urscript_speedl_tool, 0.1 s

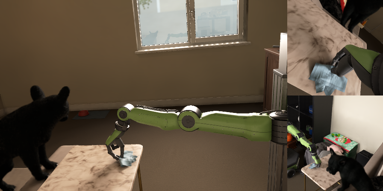R -176 598 1021, 22 97 -4, -97 23 11, 8, tips 15 35 124, 24 57 125, 6 58 125, -10 41 63. Camera 1221, -3 29 96, 99 10 0

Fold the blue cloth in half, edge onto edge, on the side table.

speedl(in_tool([0.000, 0.000, 0.000, 0.00, 0.00, 0.00]), a=5)
rq_move(207)
set_thumb([0.000, 0.000, 0.000])
set_index([0.008, 0.019, 0.003])
set_middle([0.000, 0.000, 0.000])
set_ring([0.000, 0.000, 0.000])
